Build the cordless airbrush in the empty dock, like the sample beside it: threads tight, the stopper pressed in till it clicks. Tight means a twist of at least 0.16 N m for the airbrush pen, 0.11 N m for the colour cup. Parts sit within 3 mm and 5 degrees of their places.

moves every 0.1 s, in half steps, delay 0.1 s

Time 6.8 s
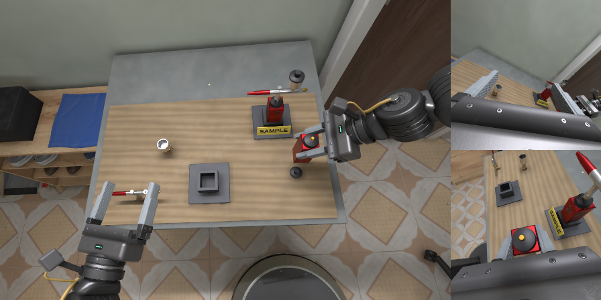C570 R531638295430572501501499600040e635599273 L448610269513507599593465490110e422635147

R392484452500496500500
R388484463
R388486470500498500500e392496505
R388488476
R386488480501498502500
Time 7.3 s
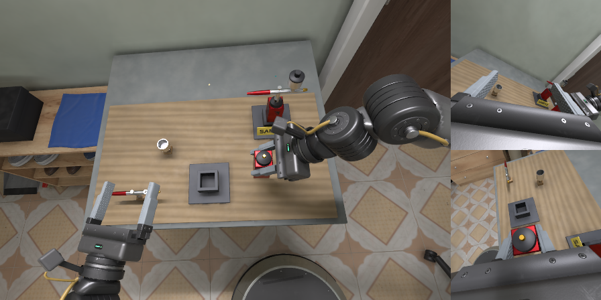C570 R502635285431572499498500600040e609598275 L448610269513507599593464490110e422635147

R385490485501498502500
R385496485501496502500
R397510488
R413524492
R446532496500500500500
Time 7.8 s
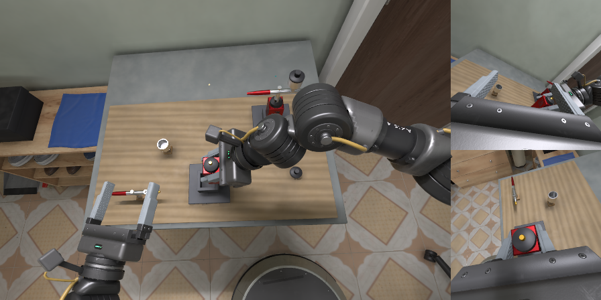C570 R475636282430572498496499600040e583594271 L448610269513507599593464491110e422635147

R476532498
R497520502
hold
hold
R500498500
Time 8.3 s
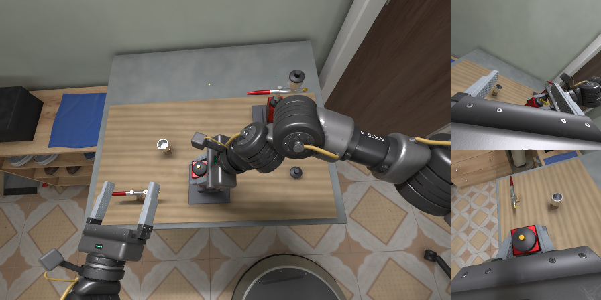C570 R472641282430572498496500600040e579595269 L448610269513507599593464490110e422635147

hold
R500502500
R503510500500498500500
R504514499
R503516500
